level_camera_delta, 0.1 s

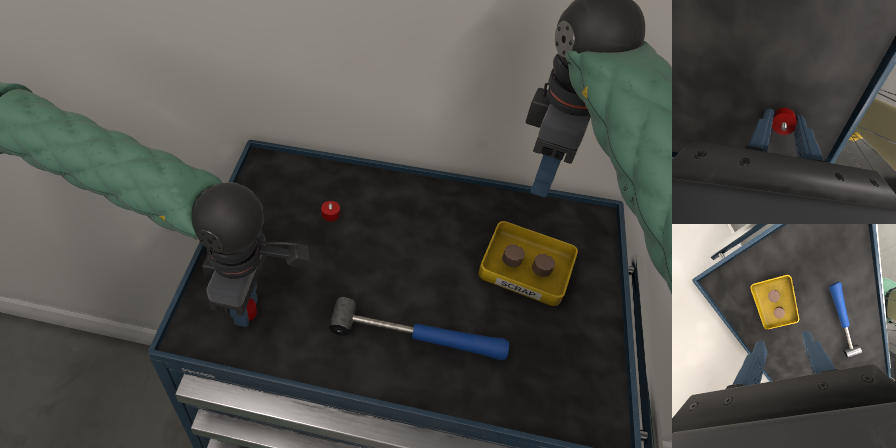R 278 592 577, -1 100 0, -45 -1 -90, 50. L -135 800 497, -1 100 0, -23 0 -97, 29. Camera 817, 0 77 64, 100 0 0

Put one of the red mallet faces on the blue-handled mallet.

R492502498498503504500 L501485501500500499490
